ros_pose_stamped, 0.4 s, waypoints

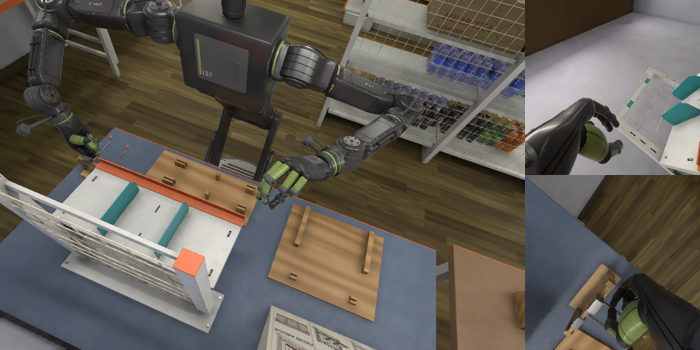R 380 -308 857, 0 87 -50, 1 -50 -87, 0, tips 18 38 106, 19 53 109, 7 45 63, -10 43 56, -22 41 51. L 458 282 1143, 83 -30 -48, -27 53 -80, 22, tips 15 -28 124, 24 -65 126, 6 -65 125, -10 -40 66, -21 -39 59. Base. Camera 734 313 1632, -55 -11 -83, -36 93 11
right_pose: {position: {x: 0.3799, y: -0.3084, z: 0.8572}, orientation: {x: -0.865, y: -0.005, z: -0.001, w: 0.502}}
right_gripper: {position: 0.0000}
right_thumb: {thumb_x: 0.0176, thumb_y: 0.0377, thumb_z: 0.1064}
right_index: {index_x: 0.0189, index_y: 0.0526, index_z: 0.1085}
right_middle: {middle_x: 0.0066, middle_y: 0.0452, middle_z: 0.0627}
right_ring: {ring_x: -0.0100, ring_y: 0.0432, ring_z: 0.0557}
right_little: {little_x: -0.0218, little_y: 0.0414, little_z: 0.0512}
left_pose: {position: {x: 0.4575, y: 0.2818, z: 1.1430}, orientation: {x: -0.336, y: 0.791, z: -0.347, w: 0.375}}
left_gripper: {position: 0.0215}
left_thumb: {thumb_x: 0.0147, thumb_y: -0.0285, thumb_z: 0.1244}
left_index: {index_x: 0.0237, index_y: -0.0650, index_z: 0.1256}
left_middle: {middle_x: 0.0061, middle_y: -0.0650, middle_z: 0.1249}
left_ring: {ring_x: -0.0096, ring_y: -0.0400, ring_z: 0.0656}
left_little: {little_x: -0.0214, little_y: -0.0388, little_z: 0.0595}
base: {forward: 0.0000, left: 0.0000, turn_left: 0.000}

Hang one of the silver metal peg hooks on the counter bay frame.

right_pose: {position: {x: 0.3803, y: -0.3087, z: 0.8743}, orientation: {x: -0.865, y: -0.006, z: 0.000, w: 0.501}}
right_thumb: {thumb_x: 0.0176, thumb_y: 0.0417, thumb_z: 0.1044}
right_index: {index_x: 0.0199, index_y: 0.0472, index_z: 0.1054}
right_middle: {middle_x: 0.0066, middle_y: 0.0445, middle_z: 0.0626}
right_ring: {ring_x: -0.0101, ring_y: 0.0435, ring_z: 0.0554}
right_little: {little_x: -0.0212, little_y: 0.0406, little_z: 0.0514}
left_pose: {position: {x: 0.4578, y: 0.2818, z: 1.1429}, orientation: {x: -0.336, y: 0.791, z: -0.347, w: 0.375}}
left_gripper: {position: 0.0217}
left_thumb: {thumb_x: 0.0146, thumb_y: -0.0281, thumb_z: 0.1244}
left_index: {index_x: 0.0236, index_y: -0.0652, index_z: 0.1255}
left_middle: {middle_x: 0.0062, middle_y: -0.0653, middle_z: 0.1249}
left_ring: {ring_x: -0.0096, ring_y: -0.0402, ring_z: 0.0651}
left_little: {little_x: -0.0213, little_y: -0.0388, little_z: 0.0595}
